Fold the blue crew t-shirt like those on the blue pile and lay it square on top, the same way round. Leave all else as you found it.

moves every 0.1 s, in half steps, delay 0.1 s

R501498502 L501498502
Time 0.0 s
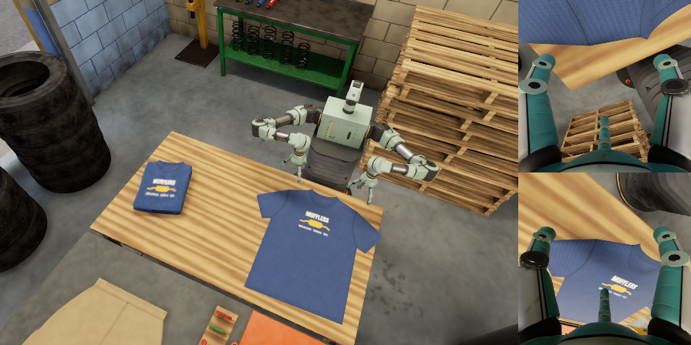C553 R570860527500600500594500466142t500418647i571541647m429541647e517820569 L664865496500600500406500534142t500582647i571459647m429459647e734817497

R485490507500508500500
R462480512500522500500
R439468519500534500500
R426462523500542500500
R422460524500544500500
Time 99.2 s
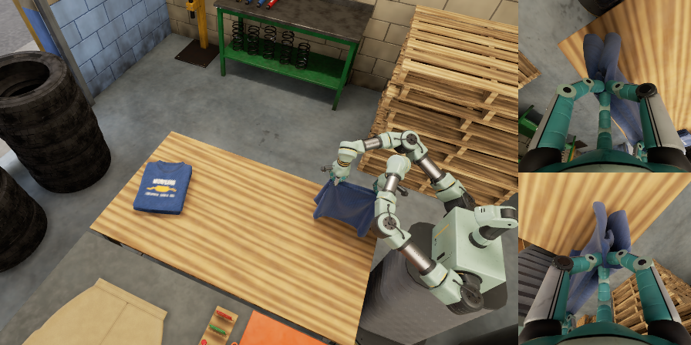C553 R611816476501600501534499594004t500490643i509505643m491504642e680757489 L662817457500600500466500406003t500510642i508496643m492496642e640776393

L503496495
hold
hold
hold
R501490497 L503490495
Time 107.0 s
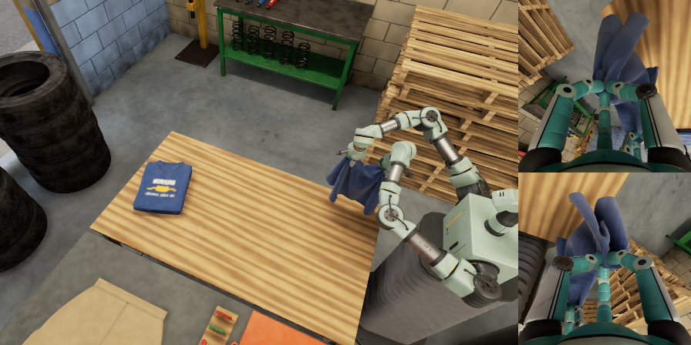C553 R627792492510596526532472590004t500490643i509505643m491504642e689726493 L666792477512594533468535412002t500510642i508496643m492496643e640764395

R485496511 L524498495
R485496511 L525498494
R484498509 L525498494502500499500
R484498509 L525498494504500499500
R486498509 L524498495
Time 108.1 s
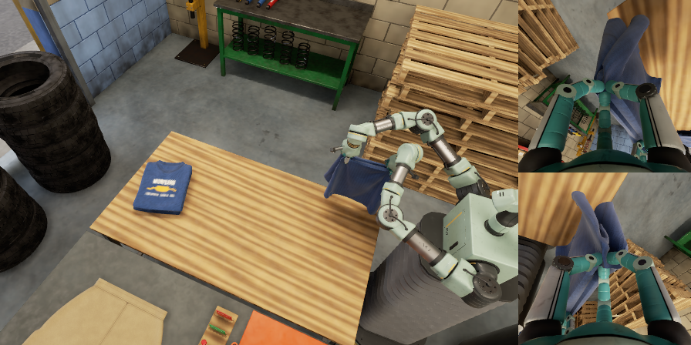C553 R622792495510596526532472590004t500490643i509505643m491504642e686727491 L673793477513593535468537413002t500510642i508496643m492496643e641766396

R503498497
R503506497e492516496 L503506495e500508500
R503520497500502500500e492530496 L501520496e500522500
R501540497e492548496 L501540496e500542500
R501556497e491562499 L501556496e500558500
R501564497e492568500 L501564496e500566500
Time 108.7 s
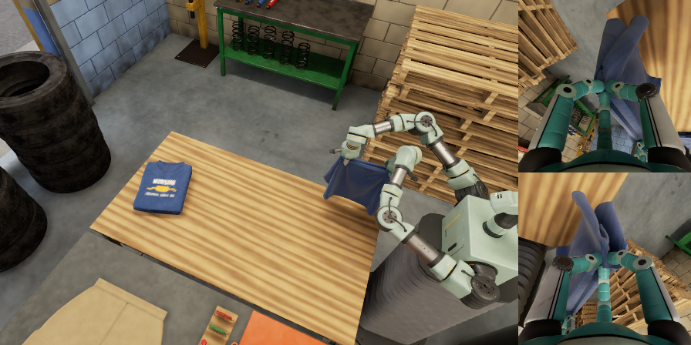C553 R622799496510596526533472590004t500490643i509505643m491504642e686733491 L673800477513593535468537413002t500510642i508496643m492496643e641771396

R501560497e494566500 L503560497e501564502
R501556496e493564498 L503556497e501560502
R503552495e493562498 L503552497e503558501
R503550495e492560496 L503552495e501556502
R503550497e494560495 L503550495e501556502
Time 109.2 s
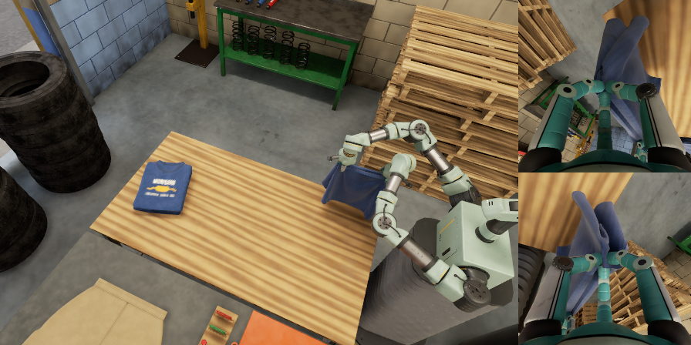C553 R622810495510596526533472590004t500490643i509505643m491504642e685745492 L673811477513593535468537413002t500510642i508496643m492496643e641783396

R501546497e494558495 L503546495e503552501
R501536497e494550494 L501536496e503542501
Re494534494
hold
hold
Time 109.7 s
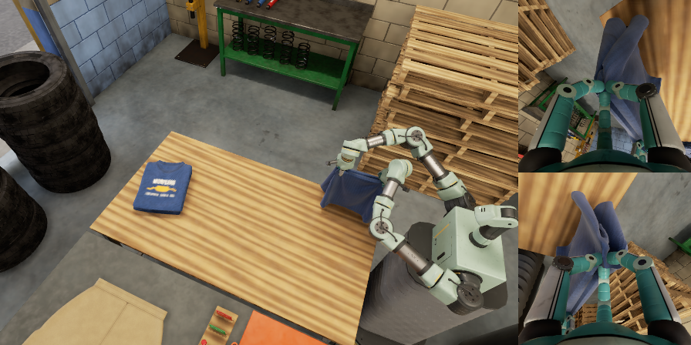C553 R622817496510596526533472590004t500490643i509505643m491504642e686752491 L672818477513593535469537413002t500510642i508496643m492496643e641790396

hold
L503498497
hold
hold
hold
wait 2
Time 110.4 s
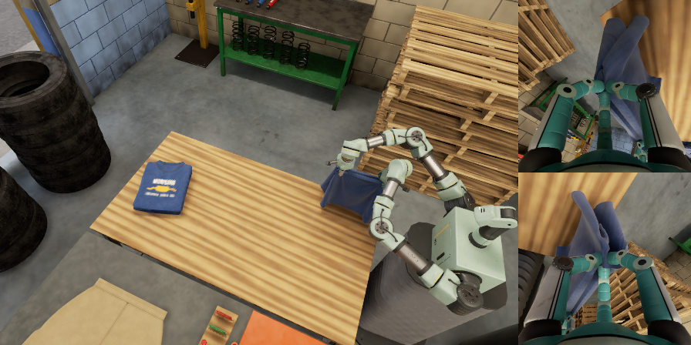C553 R622817496510596526533472590004t500490643i509505643m491504642e686752491 L673818477513593535468537413002t500510642i508496643m492496643e641790396

hold
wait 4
R498506486 L498508488
R495514478 L495518478
R492522469502498499500 L493526471
R491524465 L492526467
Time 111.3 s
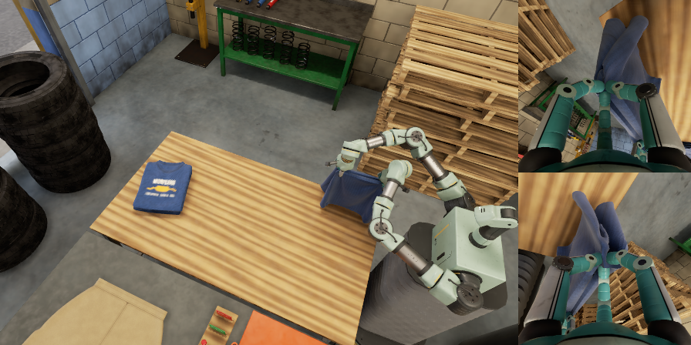C553 R621819494510596526533472590004t500490643i509505643m491504642e684753491 L672819476513593535468537413002t500510642i508495643m492496643e639793394

R486520456 L486520456
R483512445 L483514447500502500500
R480506437498500501500 L480508437
R479504431 L481506431
R479504433 L480506429
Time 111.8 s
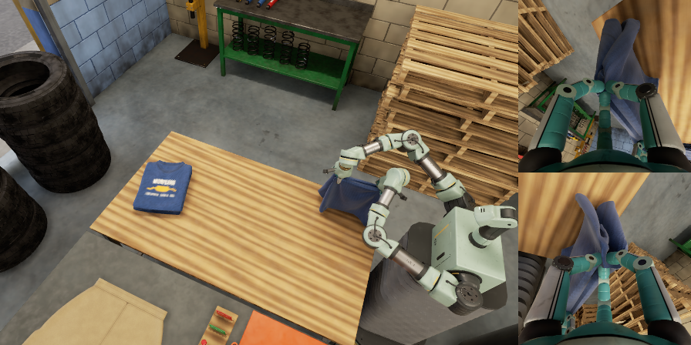C553 R618823485510596526533472590004t500490643i509505643m491504642e679755487 L669823467513593535468538413002t500510642i508495643m492496643e632797387

R479504431 L479504431
R477506434499500503500 L479504431
R477506434 L479504433
R477506432 L479504431
R479508431 L479508431
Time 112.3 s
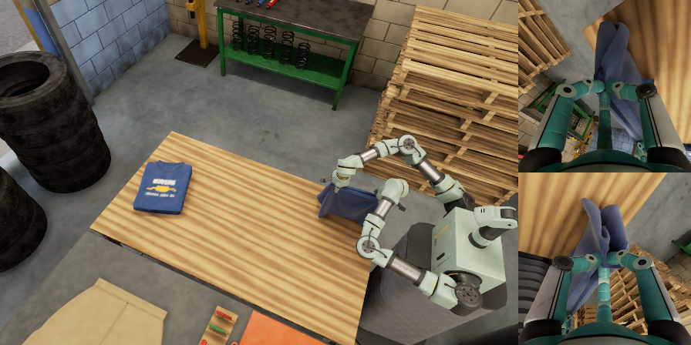C553 R613824471509596525533473591004t500490643i509505643m491504642e673756480 L664825452513593536468538413002t500510642i508495643m492496643e625800377

R479518433 L477520434
R480532437499500503500 L479534438
R482544441 L482544441
R482548443497500505500 L482550443
R482550443 L482550443
